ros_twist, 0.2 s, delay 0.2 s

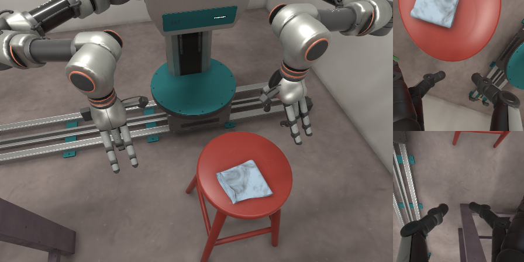R 510 -313 573, 0 -1 -100, 99 13 0, 35, tips 0 -27 145, 23 103 129, 0 25 147, -23 103 129. L 549 118 602, 0 0 -100, -93 -37 0, 45, tips 0 32 145, 23 -100 132, 0 -30 146, -23 -95 135. Base. Camera 936 -194 1135, -58 13 -81, 22 98 0

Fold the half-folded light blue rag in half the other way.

finished: true
